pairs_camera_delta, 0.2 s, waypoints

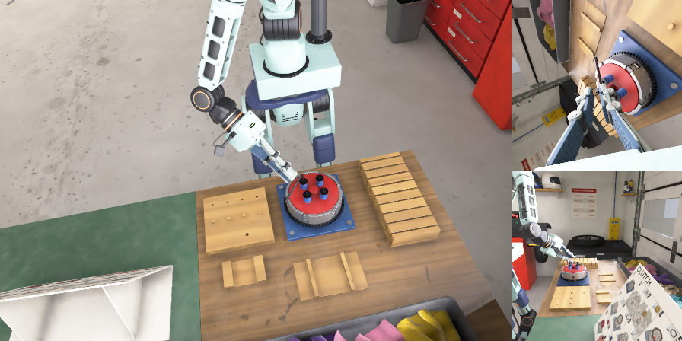R 80 7 932, 71 69 13, -40 24 89, 13. Base. Camera 903, -13 -62 -77

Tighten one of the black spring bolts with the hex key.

position x=+4 y=-1 z=-11 rotation rx=+7.2 ry=-8.2 rz=+5.3 grip=-13 | base forward=+0 left=+0 turn_left=+0.0
